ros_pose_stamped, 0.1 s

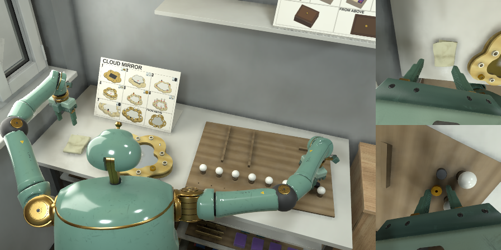R 353 -753 26, -1 -1 -100, -96 -29 1, 38. L 674 269 141, 0 -1 -100, -46 -89 0, 70. Base. Camera -585 -162 1163, 76 -7 -65, -7 -100 2
right_pose: {position: {x: 0.3525, y: -0.7526, z: 0.0259}, orientation: {x: 0.802, y: -0.597, z: -0.001, w: 0.004}}
right_gripper: {position: 0.0380}
left_pose: {position: {x: 0.6744, y: 0.2692, z: 0.1411}, orientation: {x: 0.971, y: -0.239, z: 0.001, w: 0.003}}
left_gripper: {position: 0.0698}
base: {forward: 0.0000, left: 0.0000, turn_left: 0.000}

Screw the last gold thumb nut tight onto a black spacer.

right_pose: {position: {x: 0.3518, y: -0.7527, z: 0.0257}, orientation: {x: 0.802, y: -0.597, z: 0.000, w: 0.004}}
left_pose: {position: {x: 0.6744, y: 0.2693, z: 0.1411}, orientation: {x: 0.971, y: -0.239, z: 0.001, w: 0.003}}
base: {forward: -0.0001, left: 0.0000, turn_left: 0.000}
